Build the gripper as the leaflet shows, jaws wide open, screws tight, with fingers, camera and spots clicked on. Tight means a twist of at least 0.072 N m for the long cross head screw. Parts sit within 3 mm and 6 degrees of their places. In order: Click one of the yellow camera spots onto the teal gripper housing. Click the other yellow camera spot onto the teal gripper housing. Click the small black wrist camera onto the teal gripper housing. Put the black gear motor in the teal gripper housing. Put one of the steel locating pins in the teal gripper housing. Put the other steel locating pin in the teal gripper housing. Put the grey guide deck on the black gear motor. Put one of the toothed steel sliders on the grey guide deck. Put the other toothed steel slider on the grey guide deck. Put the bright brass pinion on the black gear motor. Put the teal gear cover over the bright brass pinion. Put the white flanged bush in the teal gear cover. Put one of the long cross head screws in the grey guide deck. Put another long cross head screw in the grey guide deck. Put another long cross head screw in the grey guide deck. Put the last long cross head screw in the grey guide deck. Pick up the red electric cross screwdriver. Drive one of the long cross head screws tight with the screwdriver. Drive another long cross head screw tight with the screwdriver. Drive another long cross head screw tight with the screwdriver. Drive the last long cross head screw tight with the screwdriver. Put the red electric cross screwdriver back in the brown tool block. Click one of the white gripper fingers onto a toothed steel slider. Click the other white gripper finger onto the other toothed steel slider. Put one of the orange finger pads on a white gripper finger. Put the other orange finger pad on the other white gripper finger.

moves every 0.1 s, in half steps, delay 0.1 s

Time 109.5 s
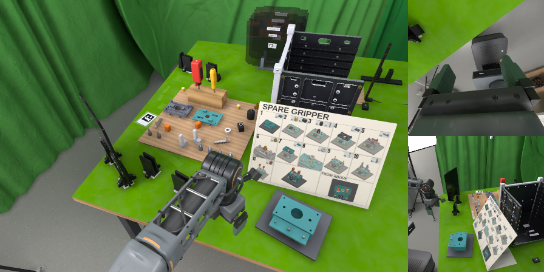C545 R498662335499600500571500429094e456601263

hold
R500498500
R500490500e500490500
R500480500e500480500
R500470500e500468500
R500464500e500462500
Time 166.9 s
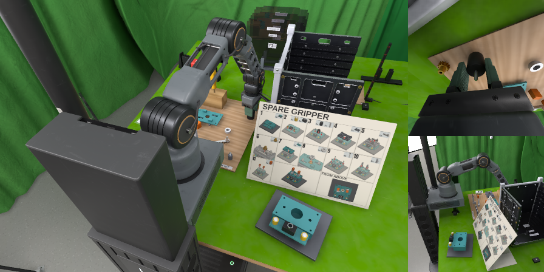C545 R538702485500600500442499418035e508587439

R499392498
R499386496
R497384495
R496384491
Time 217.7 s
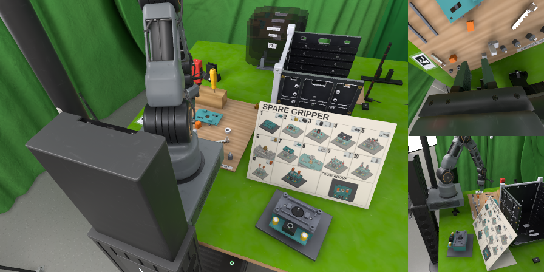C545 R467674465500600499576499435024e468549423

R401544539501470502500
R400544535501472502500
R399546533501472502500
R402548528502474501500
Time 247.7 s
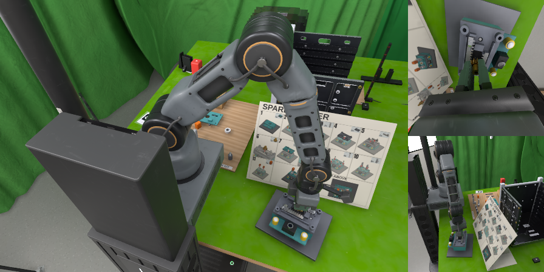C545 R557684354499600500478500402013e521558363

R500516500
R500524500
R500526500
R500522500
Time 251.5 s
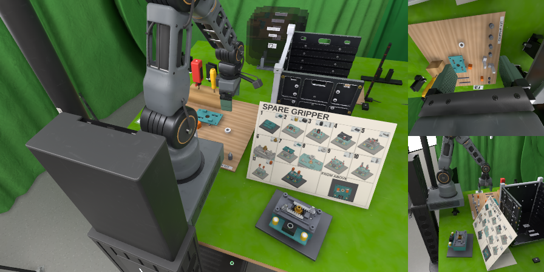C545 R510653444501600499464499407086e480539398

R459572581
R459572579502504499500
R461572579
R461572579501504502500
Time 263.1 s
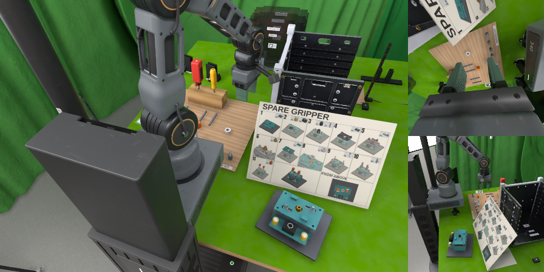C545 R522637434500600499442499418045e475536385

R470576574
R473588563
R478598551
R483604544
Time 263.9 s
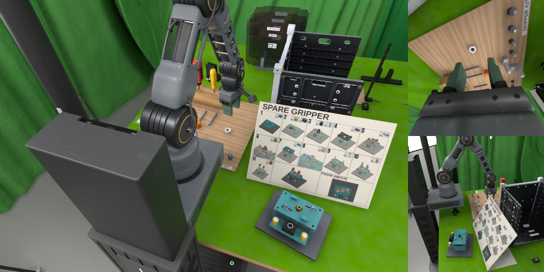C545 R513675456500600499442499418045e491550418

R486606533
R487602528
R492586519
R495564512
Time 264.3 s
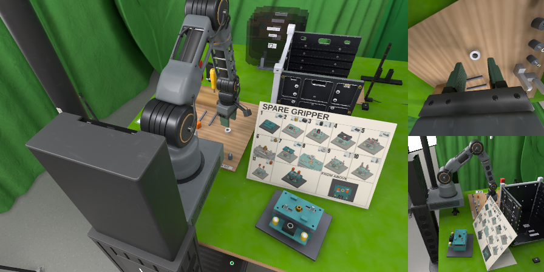C545 R510696462500600499442499418045e496566433

R497536505
hold
hold
hold
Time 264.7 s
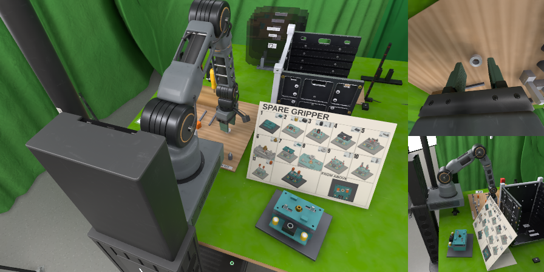C545 R509703463500600499442499418045e497573438

R502514499
R502528501
R500532500
R500524500
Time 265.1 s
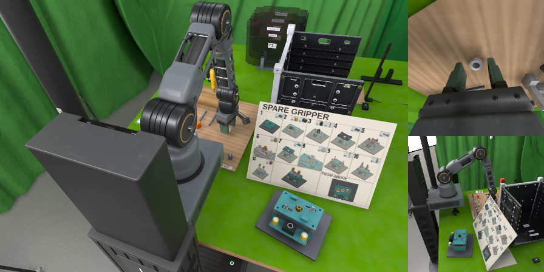C545 R510707464500600499442499418045e498575439

R500514500
R500506500
hold
R500500500500500500460
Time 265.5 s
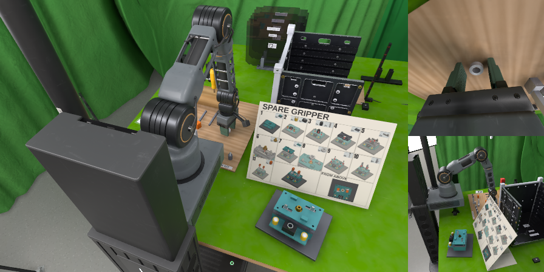C545 R510709463500600499442499418045e498578441

R500500500500500500460
R500500500500500500460
hold
R500498500500500500460
R500500500500500500467
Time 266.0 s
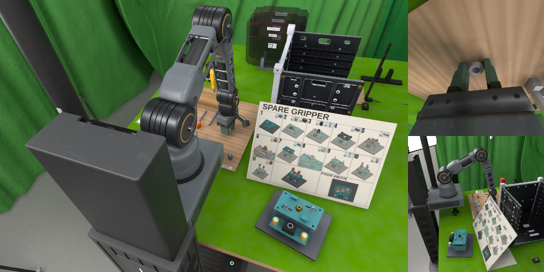C545 R510709463500600499442499418028e498578441

R500500500
hold
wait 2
R500494500
R500484500
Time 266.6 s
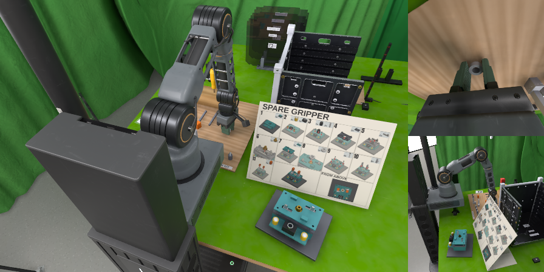C545 R510709464500600499442499418026e498578441

R503458495500498500500
R506430490500494500500
R510408483500490500500
R512398474500486500500
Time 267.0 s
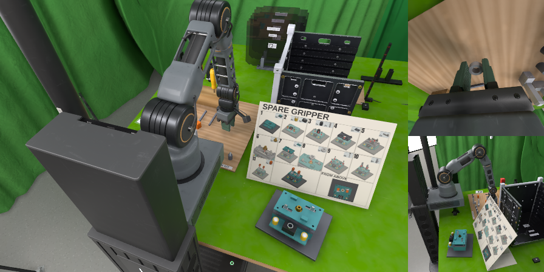C545 R510701463500600500444500417026e497571437

R515396469500484500500
R518396466498482501500
R520396466498480501500
R519398464498478501500
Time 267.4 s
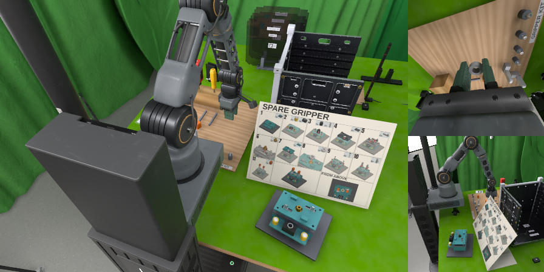C545 R513679457500600500454500411026e493554422

R520398459498478501500
R522400457498476501500
R525402454500474500500
R530406449500470500500
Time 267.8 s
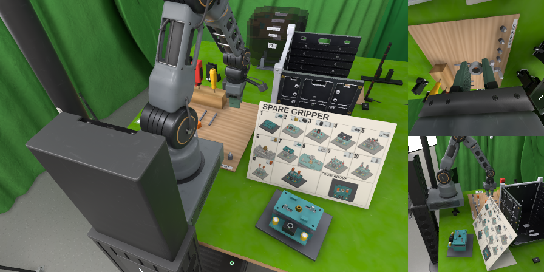C545 R517657449500600500469500405026e486542404

R536416439498466499500
R541428427498460499500
R546452415498452501500
R550478408498448501500
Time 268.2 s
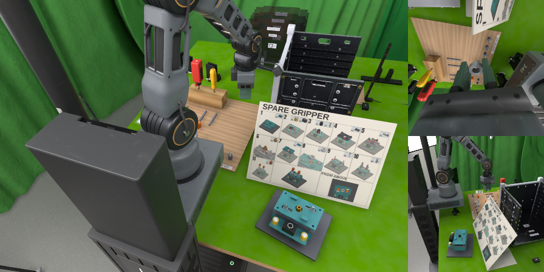C545 R524640436500600500493500400026e478536389

R552510408498448499500
R550532408498448499500
R546546409498448499500
R544552410498448501500
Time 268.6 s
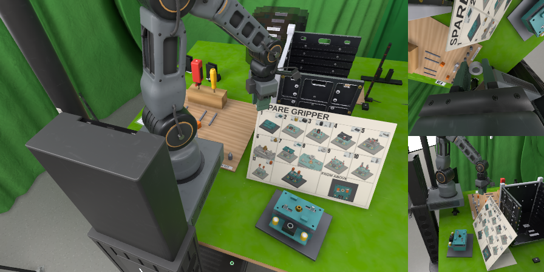C545 R535640417500600501530501405026e478536384

R542556410498450501500
R542556410499450498500
R540554409499450498500
R538554407498450499500
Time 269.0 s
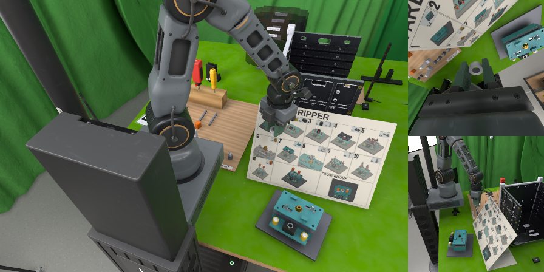C545 R543651398500600501563501422026e489538383

R537554405498450499500
R535556406498450501500
R531554405498450501500
R526556404498450499500
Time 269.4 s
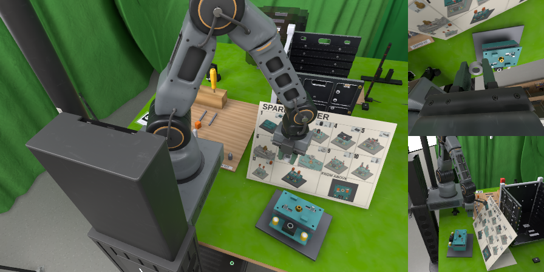C545 R551662379499600501586501449026e502543378

R523560407499452498500
R521566414500458500500
R516570434498468501500
R509566456498478501500
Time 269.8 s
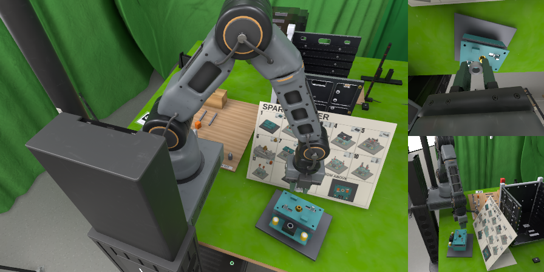C545 R556674360499600501598501481026e514551368

R503546479498488499500
R500526492
R500510500
hold
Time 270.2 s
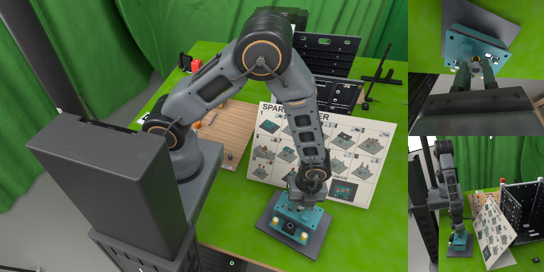C545 R557684354499600500600501491026e521558364

hold
hold
R500502500
R500506500
R500514500
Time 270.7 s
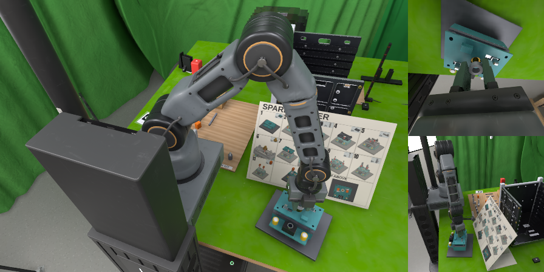C545 R557685354499600500600501491026e521558364

R498518501
R498518501
R500516500
R502510499
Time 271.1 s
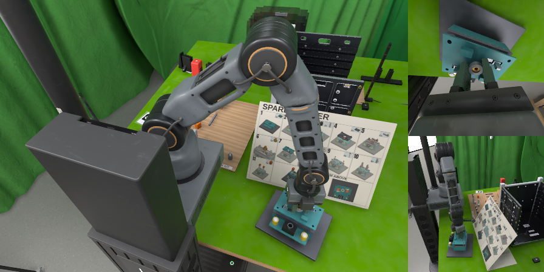C545 R557688354499600500600501491026e523561363

hold
hold
hold
R500500500502500499511
hold
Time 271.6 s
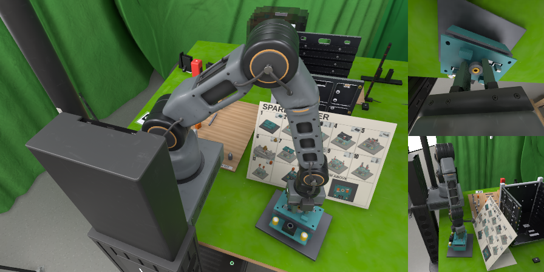C545 R557689354499600500600501491026e524562363

hold
hold
hold
hold
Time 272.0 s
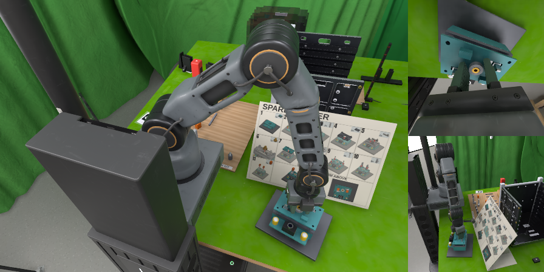C545 R557689354500600501600500491036e524562363

R498498501
R498490501
R496472507
R489448521500498500500
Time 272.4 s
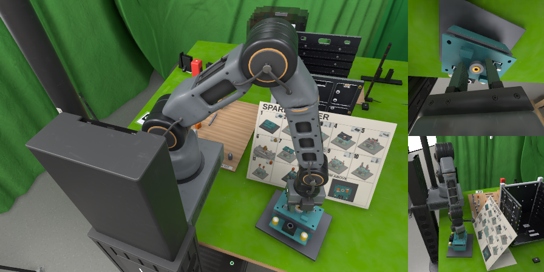C545 R557688355500600501600500491037e524561363

R478436543498496501490
R467434564498496501500
R461440581500494500500
R458446590502494501500
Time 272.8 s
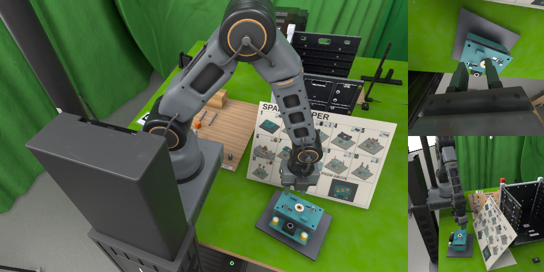C545 R553676363500600500600500493035e514551369

R456452592501494502500
R456454592501494502500
R458452592502494499500
R458452592502494499500
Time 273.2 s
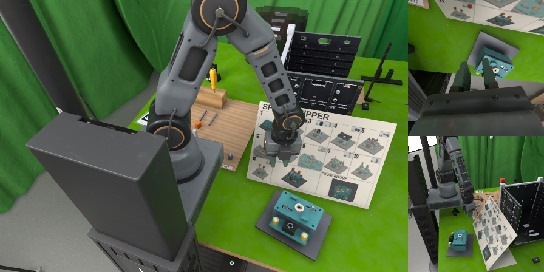C545 R543664384500600500600500498027e501543379

R457452594501494502500
R455454595501494502500
R454458593502494501500
R450466594502494501500
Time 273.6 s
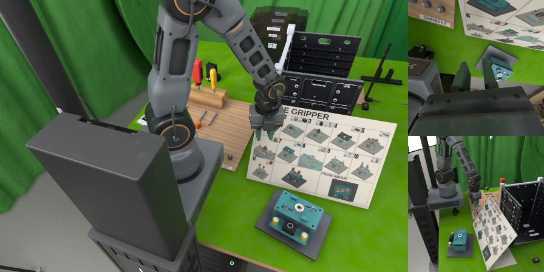C545 R533654403500600499600500502027e486538384

R447476597502494501500
R443488598500494500500
R440504594500494500500
R437518591502494501500
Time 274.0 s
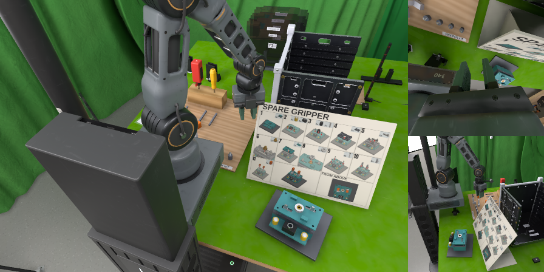C545 R523650420500600499600500506027e479536387

R436532585502494501500
R434542579502494501500
R433552574501494502500
R431560568501494502500
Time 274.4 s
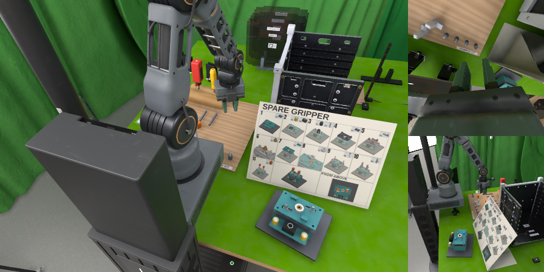C545 R508657440500600499599500511027e480538396

R430564564502494501500
R429568558502494501500
R433574551
R440582541501496502500
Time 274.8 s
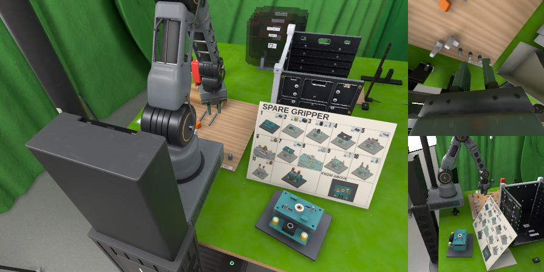C545 R494671452500600499599500515027e481545413

R454580529
R472570518
R487550507502500499500
R497524503
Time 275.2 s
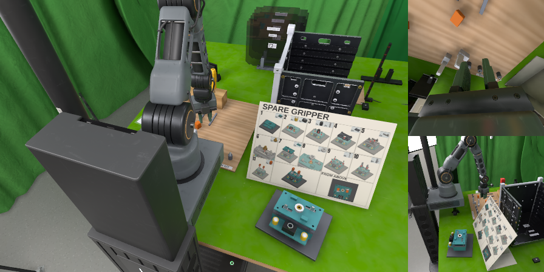C545 R486684457500600499599500517027e479555429

hold
hold
B499500500
B490500500
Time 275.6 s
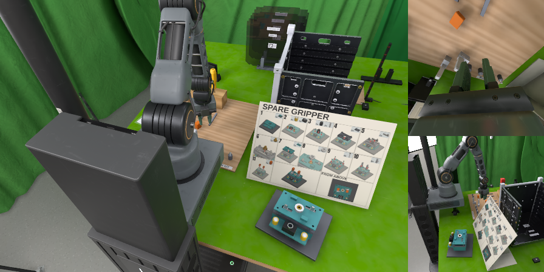C545 R485687457500600499599500517027e479557431

B475500500
B462500499
B459500499
B466500499
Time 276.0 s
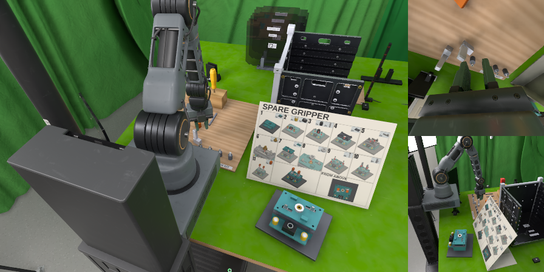C545 R481687447500600499599500517027e476557423

B482500499
hold
hold
hold
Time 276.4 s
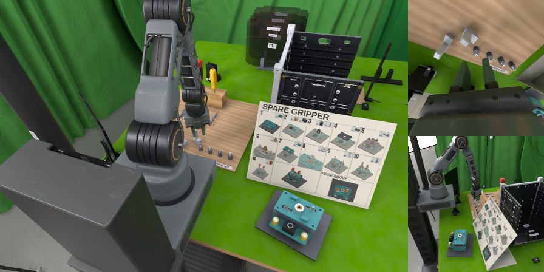C545 R479688441500600499599500517027e473557414

hold
R500520500 B500500500
R498542501
R498558499
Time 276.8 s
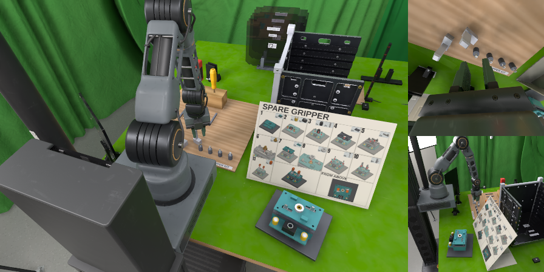C545 R479690441500600499599500516027e473558415

R498562501
R500552500
R500532500
R499514498
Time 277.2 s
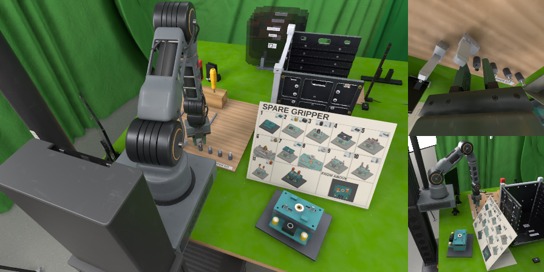C545 R478702441500600499599500517027e475568423

hold
hold
R500500500500498500473
hold
hold
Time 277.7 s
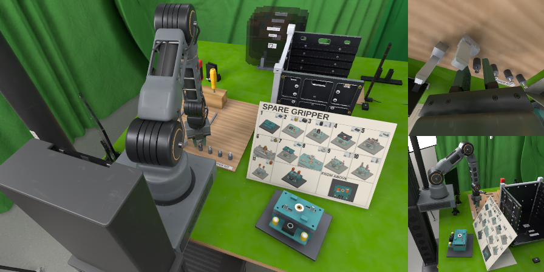C545 R478703441500600499599500517027e475570425

hold
hold
hold
hold
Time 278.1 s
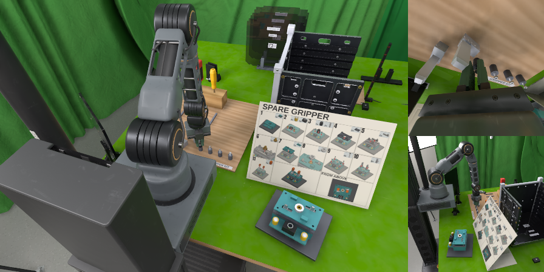C545 R478703441500600499598500517009e475570425

hold
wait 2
R500488500
R500474500
R500462500
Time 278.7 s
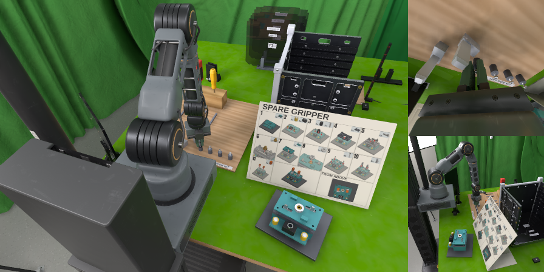C545 R478702441500600499598500517008e475569424

R503452497
R518438483500496500500
R538430463500490500500
R559442443500482500500
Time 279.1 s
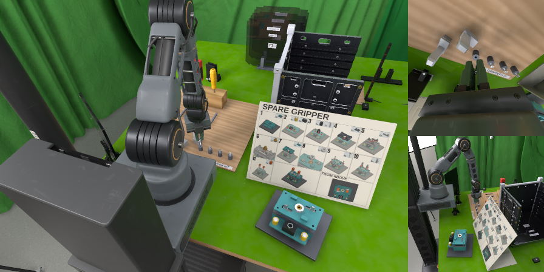C545 R480692439500600500598500518008e474560417

R573462431500480500500
R580480427500478500500
R581488425499476498500
R583492424498476499500
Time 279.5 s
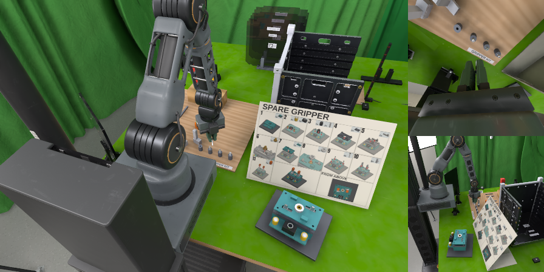C545 R494682426499600501595500532008e483551404

R583492424498476499500
R583492422498476499500
R580490419499476498500
R577490417500476500500
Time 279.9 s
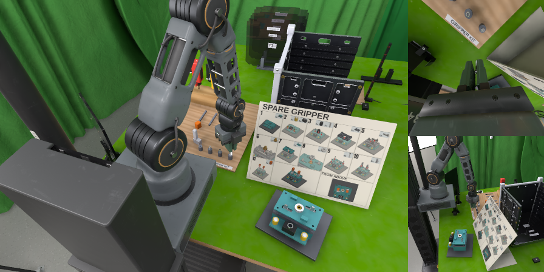C545 R509681412499600500589500546008e493550393

R574492414500476500500
R569492411498476499500
R562492407498476499500
R555492403498476499500
